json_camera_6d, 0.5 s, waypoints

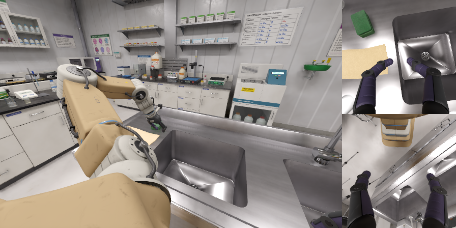R 234 181 113, 0 91 42, -32 -40 86, 126, tips 0 -74 146, 0 74 147. L -67 89 750, 23 62 75, 85 25 -47, 30, tips 0 26 146, 0 -21 147. Camera 517, 0 -91 -42
{"right": {"position": [0.234, 0.181, 0.113], "rotation": [-0.946, 0.135, -0.294, -0.324, -0.398, 0.858], "gripper": 0.126, "thumb": [0.000, -0.074, 0.146], "index": [0.000, 0.074, 0.147]}, "left": {"position": [-0.067, 0.089, 0.750], "rotation": [0.475, -0.747, 0.464, 0.849, 0.249, -0.466], "gripper": 0.030, "thumb": [0.000, 0.026, 0.146], "index": [0.000, -0.021, 0.147]}}

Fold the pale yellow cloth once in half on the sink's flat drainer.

{"right": {"position": [0.234, 0.181, 0.113], "rotation": [-0.946, 0.137, -0.294, -0.324, -0.399, 0.858], "gripper": 0.126, "thumb": [0.000, -0.074, 0.146], "index": [0.000, 0.074, 0.147]}, "left": {"position": [-0.121, 0.085, 0.796], "rotation": [0.344, -0.828, 0.443, 0.910, 0.179, -0.374], "gripper": 0.027, "thumb": [0.000, 0.022, 0.147], "index": [0.000, -0.022, 0.147]}}
